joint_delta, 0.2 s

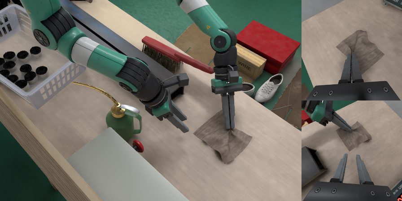R joints -13 9 83 -159 67 -42, 389 -32 74, 33 41 -85, 77 -63 0, 28. L joints -3 19 48 -146 36 -54, 462 94 16, 53 -36 -77, -56 -83 0, 3. Torso joints 356. Base. Camera 717 -462 852, -45 42 -79, 69 72 -1

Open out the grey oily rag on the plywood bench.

R500499500500499500500 L501500496501498497503 B500500500
